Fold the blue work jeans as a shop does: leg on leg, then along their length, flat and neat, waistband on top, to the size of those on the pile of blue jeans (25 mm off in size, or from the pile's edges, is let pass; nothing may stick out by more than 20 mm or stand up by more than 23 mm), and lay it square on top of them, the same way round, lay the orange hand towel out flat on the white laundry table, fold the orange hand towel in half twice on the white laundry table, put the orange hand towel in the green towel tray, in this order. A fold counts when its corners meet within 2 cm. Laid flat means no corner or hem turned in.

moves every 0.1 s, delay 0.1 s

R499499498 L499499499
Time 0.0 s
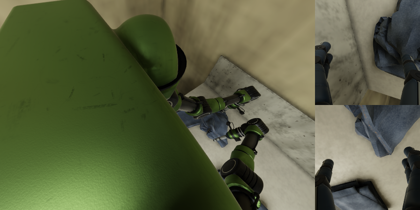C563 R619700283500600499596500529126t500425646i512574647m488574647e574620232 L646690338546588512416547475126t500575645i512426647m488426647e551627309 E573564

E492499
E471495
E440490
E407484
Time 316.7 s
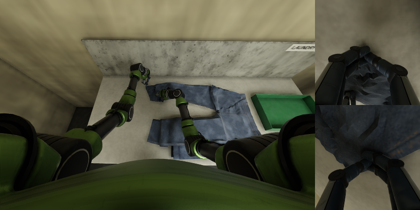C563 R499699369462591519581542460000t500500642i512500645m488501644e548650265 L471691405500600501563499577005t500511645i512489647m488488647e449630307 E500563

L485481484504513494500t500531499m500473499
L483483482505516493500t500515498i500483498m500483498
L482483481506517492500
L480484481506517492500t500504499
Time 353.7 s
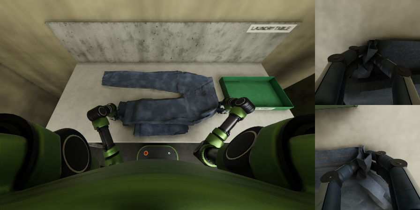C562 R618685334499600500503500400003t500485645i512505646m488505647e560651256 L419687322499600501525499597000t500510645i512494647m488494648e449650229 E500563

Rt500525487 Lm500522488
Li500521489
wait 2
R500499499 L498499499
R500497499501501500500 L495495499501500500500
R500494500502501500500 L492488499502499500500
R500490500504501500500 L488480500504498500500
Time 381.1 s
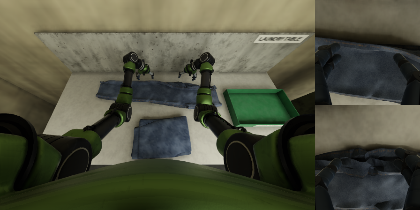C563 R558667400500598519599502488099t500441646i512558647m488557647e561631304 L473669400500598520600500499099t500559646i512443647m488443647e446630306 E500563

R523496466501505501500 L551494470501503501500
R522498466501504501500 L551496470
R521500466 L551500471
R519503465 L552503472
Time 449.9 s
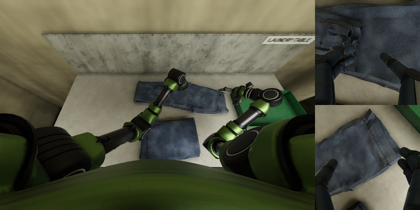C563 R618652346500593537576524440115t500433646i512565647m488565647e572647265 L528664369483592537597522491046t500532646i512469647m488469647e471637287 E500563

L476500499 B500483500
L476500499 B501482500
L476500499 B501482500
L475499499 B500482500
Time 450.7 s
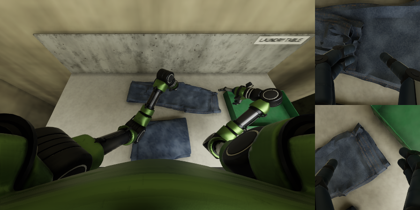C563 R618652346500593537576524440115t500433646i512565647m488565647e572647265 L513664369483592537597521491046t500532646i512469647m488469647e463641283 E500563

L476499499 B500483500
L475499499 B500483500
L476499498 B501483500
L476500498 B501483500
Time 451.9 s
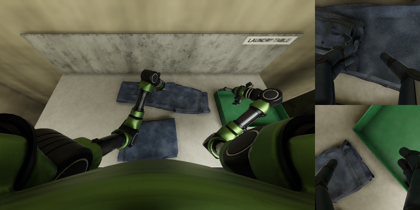C563 R618652346500593537576524440115t500433646i512565647m488565647e573647265 L491665369483592536597521492046t500532646i512469647m488469647e453645279 E500563

L483499499 B500488500
L484499499 B500489500
L485499499 B500490500
L486499499 B500491500
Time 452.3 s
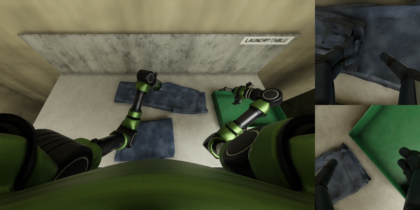C563 R618652346500593537576524440115t500433646i512565647m488565647e573647265 L486664369483592536597521492046t500532646i512469647m488469647e451646278 E500563

L486500499 B500491500
L488500499 B500492500
L490499499 B501493500
L491499499 B500495500
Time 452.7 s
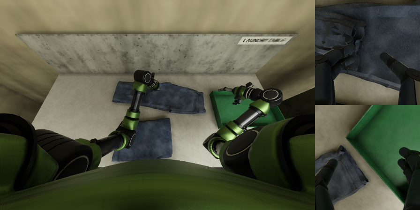C563 R618652346500593537576524440115t500433646i512565647m488565647e573647265 L482665369483592536597522492046t500532646i512469647m488469647e450646277 E500563

L492499499 B500496500
L493500499 B500496500
L494499498
B500498500
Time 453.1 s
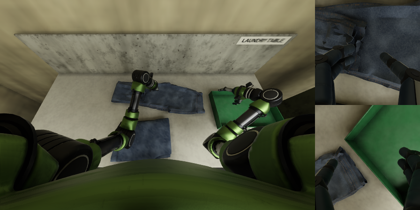C563 R618652346500593537576524440115t500433646i512565647m488565647e573647265 L480664369483592536597521492046t500532646i512469647m488469647e450647277 E500563

hold
hold
hold
R492499500 L496499499500499499500
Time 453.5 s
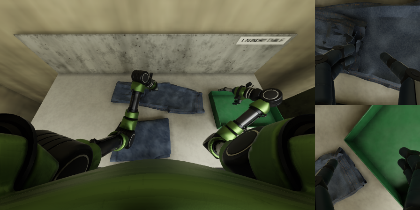C563 R618652346500593537576524440115t500433646i512565647m488565647e573647265 L479664369483592536597522492046t500532646i512469647m488469647e449647276 E500563

R484500501500499500500t500503500i500497500m500497500 L492499500
R473501502500498501500t500504500i500496500m500496500 L487499501500497498500
R463500504t500508500i500496500m500492500 L483499501500496497500t500496500i500504500m500504500
R452499507500497502500t500504500i500496500m500496500 L479499502499495495500t500497500i500502500m500502500
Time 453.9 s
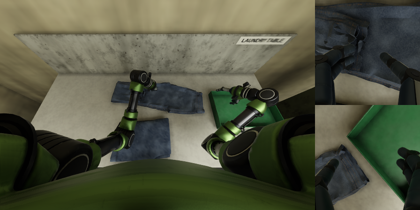C563 R613653346499593537577525441109t500436646i512562647m488562647e571648264 L477664369483592536598520494046t500532646i512469647m488469647e449647276 E500563

R442500509500496502500t500507500i500492500m500493500 L475499502499494495500t500492498i500506499m500506499
R437501509500496503500t500504500i500490500m500496500 L472498503499493494500t500498500i500501500m500501500
R435502508500496503500t500507500i500489500m500492500 L471498503499493494500t500494498i500505499m500505499
R435502508500496503500t500504500i500501500m500500499 L471498503499493494500t500499501i500502501m500502501
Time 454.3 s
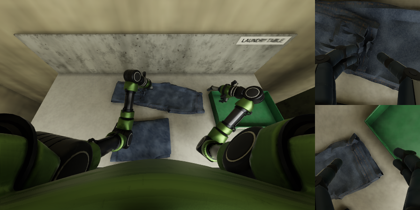C563 R595653350496593537578526443094t500443646i512554647m488556647e564650261 L469664370486593534599514500037t500526645i512473646m488473646e446647276 E500563

R435502509500496502500t500506500i500497500m500495500 L471498502499493495500t500497500i500504500m500504500
R436502509499496503500t500502500i500497500m500497500 L471498501499493495500t500501501i500499501m500500501
R437501509499496503500t500509499i500489499m500488500 L472497501500493495500t500495499i500504499m500504499
R438501509500496503500t500511500i500489500m500488500 L472498502500493494500t500498500i500503500m500503500
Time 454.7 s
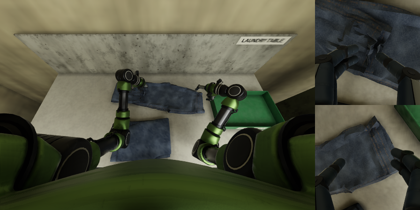C563 R574654353492593535580527446085t500449646i512549647m488551647e558651258 L460664371490594532599508508032t500524645i512475647m488476647e443647276 E500563

R438500509500496503500t500511500i500488500m500488500 L472498503499493494500t500496500i500505500m500505500
R437500509500495503500t500512500i500488500m500488500 L471498503499493494500t500497501m500504501
R436501509500495503500t500512500i500488500m500488500 L471498503499493494500t500496500i500504500m500505500
R434502509500496503500t500512500i500488500m500488500 L472499502499493495500t500496500i500505500m500505500
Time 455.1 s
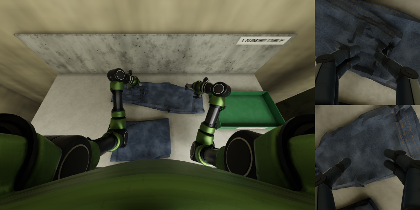C563 R554654357487593534581529450057t500462646i512535647m488536647e554651256 L452663372494595530599501516023t500520645i512480646m488480647e440647276 E500563

R434503508500496503500t500505499i500496499m500496499 L472500502499493495500t500495500i500505500m500506500
R435504507500495503500t500513497i500489498m500490498 L473502501499493495500i500505500
R436505507500495503500t500506500i500494500m500494500 L474503501498493494500t500496500i500505500m500505500
R436506509499494504500t500511501i500489501m500489501 L475505501497494494500t500496500i500505500m500506500
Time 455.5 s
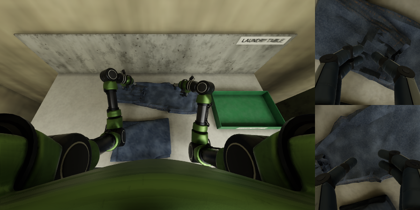C563 R533656360483593533583531454034t500475644i512525646m488526646e552651256 L443664373497596528597496524013t500515645i512485646m488486647e437647276 E500563

R435507511499494504500t500509501i500490501m500490501 L475507502497494494500t500496500i500505500m500506500
R436507511498494504500t500511500i500489500m500489500 L476508502496495494500t500496500i500505500m500506500
R436507511498495504500t500505499i500496499m500496499 L476509501496494494500t500496500i500505500m500506499
R437506509499495504500t500512495i500490496m500490496 L477509501497494495500t500496500i500505500
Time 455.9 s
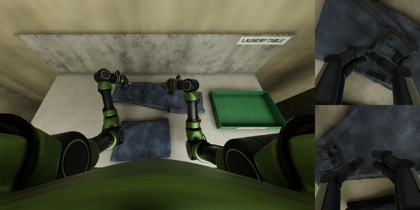C563 R512658364478593530585533459012t500486645i512514647m488515647e549651261 L435666373503597524595490530002t500511645i512491647m488492647e434647277 E500563

R437507508499494504500t500504500i500495500m500495500 L477509501497494495500t500496500i500505500m500503500
R437507507499494504500t500502501i500497501m500498501 L477509502497495495500t500498499i500502499m500502499
R437507507499494504500t500499503i500499502m500499502 L477509503496495494500t500493497i500505498m500506498
R437506507499494504500t500502502i500497501m500497501 L477509503496495494500t500488494i500509495m500510495
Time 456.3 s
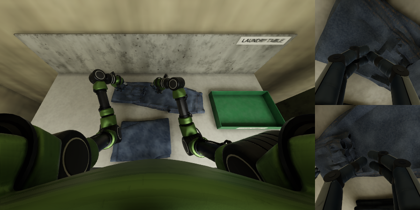C563 R491661367473592527586536463002t500491645i512509646m488510646e545649267 L428670374507598521592486537000t500507645i512495646m488496646e432646279 E500563

R437506508498494504500t500504500i500495500m500496500 L477509503497494494500t500487493i500510495m500511495
R437505508498494504500t500504500m500495500 L477509502497494494500t500488494
R439505508499495504500t500507497i500495498m500495498 L478509501497494495500
R445504507499495503500t500515492i500488494m500488494 L480507500497495495500t500490495
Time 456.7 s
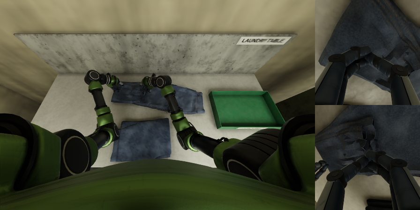C563 R470663370468592523587538468000t500494645i512505647m488506647e538646275 L420673375513598517588481543000t500503643i512497645m488498645e428645281 E500563

R453504507499496503500t500523486i500482490m500482491 L483506500497496496500
R463503505499496503500i500482490m500483491 L487504500498497497500
R473503503i500483491 L491503500498498498500
R485502501
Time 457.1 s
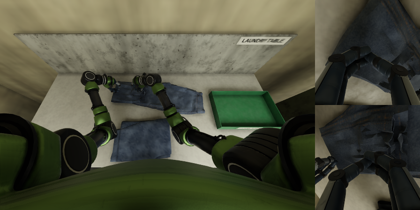C563 R455665372464591520587540472000t500499643i512502645m488502645e532642281 L415675375517597515585478548000t500503643i512497645m488498645e425643283 E500563

R493500500 L498500499500499499500
hold
hold
hold
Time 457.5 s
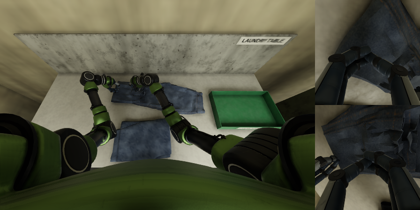C563 R452665373463591519587541472000t500499643i512502645m488502645e530641283 L414676375518597514584477549000t500503643i512497645m488498645e424643283 E500563

hold
hold
L502499499
R502499499 L503499499
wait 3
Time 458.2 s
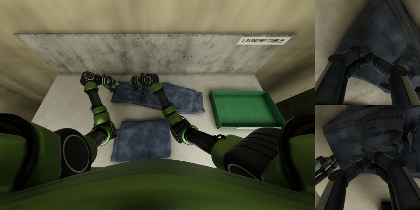C563 R452665373463591519587541472000t500499643i512502645m488502645e530641283 L414676375518597515584477549000t500503643i512497645m488498645e425643283 E500563

R499502499 L502500499
R496505500 L502501500
R491509500499500500500 L501504500499500500500
R488512501498500500500 L501505500
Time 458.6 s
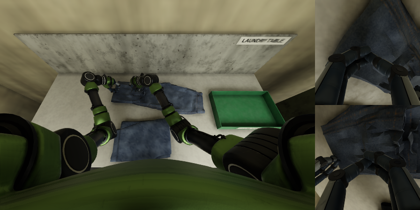C563 R451666373463591519587541472000t500499643i512502645m488502645e530641283 L415676376518597515584477549000t500503643i512497645m488498645e425643283 E500563

R483517501 L501508499499500501500
R480520501498500500500 L501509499499500501500
R478522500497500500500 L501511499
R478522500 L501511499498500500500
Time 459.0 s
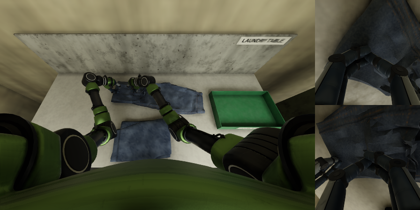C563 R445672374463591517587540471000t500499643i512502645m488502645e527640285 L415679376517598513585478549000t500503643i512497645m488498645e425643283 E500563

R480519501498500501500 L501510498
R483516501498500501500 L501508498m500510496
R486511500 L501506498
R490508499499500500500 L501505499499500500500
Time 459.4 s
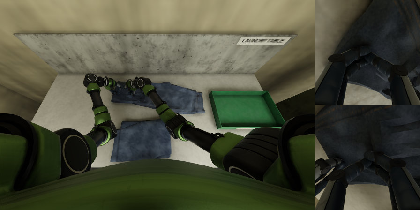C563 R439679374463592514587540470000t500499643i512502645m488502645e523637288 L415683375517598511584479549000t500503643i512497645m488498646e425643283 E500563

R495505499 Lm500510495
hold
hold
hold
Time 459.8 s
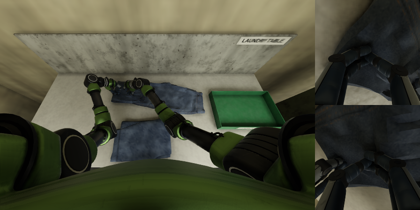C563 R437681374463592513587539470000t500499643i512502645m488502645e522636289 L415684375518598511584480549000t500503643i512498645m488499646e425643283 E500563

hold
L501500499
L501501499
L501502499
L501502499
L501502499
hold
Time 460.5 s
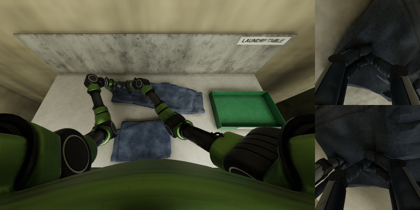C563 R437681374463592514587539470000t500499643i512502645m488502645e521636289 L415684375518598511584480549000t500503643i512498645m488499646e425643283 E500563

hold
L501501499
hold
L502501499
hold
L502501499
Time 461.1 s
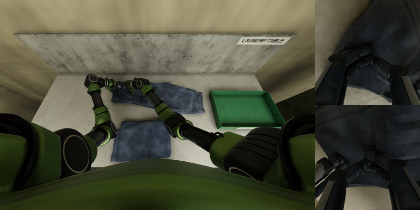C563 R437681374463592514587539470000t500499643i512502645m488502645e521636289 L415685375517598511584480549000t500503643i512498645m488499646e425643283 E500563

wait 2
L501501499
R501500499
hold
R501501499 L501501500
R501501499
R501501499
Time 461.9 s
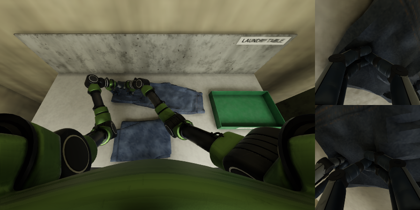C563 R437681374463592514587540470000t500499643i512502645m488502645e521636289 L415685376517598511584480549000t500503643i512498645m488499645e425643283 E500563

R500501499
R500501499
R500501499 L501501499
R501501500
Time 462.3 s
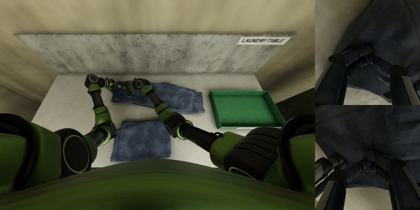C563 R436681374463592514587540470000t500499643i512502645m488502645e521636289 L415685376517598511584480549000t500503643i512498645m488499645e425643284 E500563

R505501499
R511501499
R517502498
R521501498 L502501499
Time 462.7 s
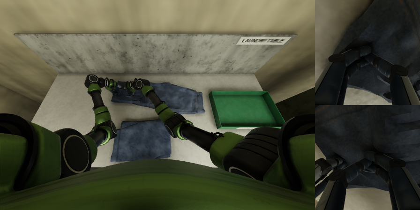C563 R438682374463592513587539470000t500499643i512502645m488502645e522636289 L415685376517598511584480549000t500503643i512498645m488499645e425643284 E500563

R522501498
R522501498
R522501498
R522502498
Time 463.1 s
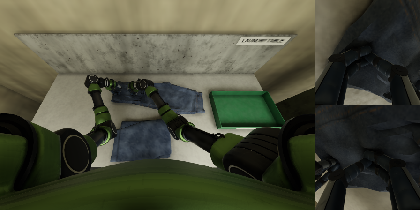C563 R444683374463592514587540470000t500499643i512502645m488502645e526639287 L415685376517598511584480549000t500503643i512498645m488499645e425643284 E500563

R522501497
R522502498
R522502498
R522501498
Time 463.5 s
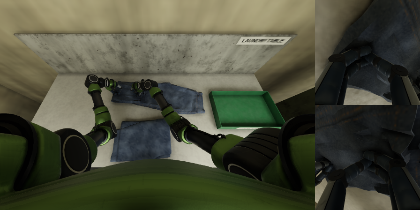C563 R451683373463592514587540470000t500499643i512502645m488502645e530641284 L415685376517598511584480549000t500503643i512498645m488499645e425643284 E500563

R522500498
R522500498i500485492
R522500498 L501502499
R523501498
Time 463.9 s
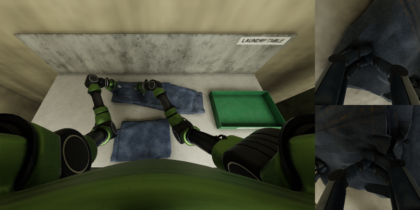C563 R458683373463592514587540470000t500499643i512501645m488502644e533643282 L415685376517598511584479549000t500503643i512498645m488499645e425643284 E500563

R523501498 L501501499
R522500498
R522501498
R522500497
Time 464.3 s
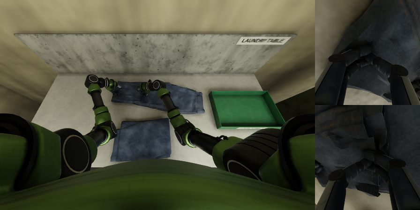C563 R465684372463592514587540470000t500499643i512501645m488502644e536644280 L415685376517598511584479549000t500503643i512498644m488499645e425643284 E500563

R522501498
R522500498
R522501498
R522499498
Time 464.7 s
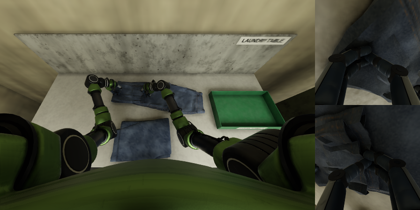C563 R471684372463592514587540470000t500499643i512501645m488502644e539646277 L415685376517598511584479549000t500503643i512498644m488499645e425643284 E500563

R518500498
R512500498
hold
L501502499
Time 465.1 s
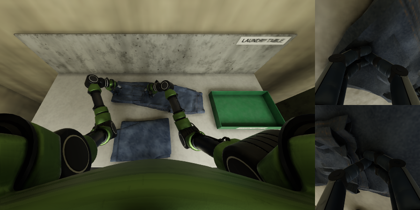C563 R477684371463592514587540470000t500499643i512502645m488502644e541646276 L415685376517598511584480549000t500503643i512498644m488499645e425643284 E500563

hold
hold
R503494500 L501501499
R505489500
R507481501
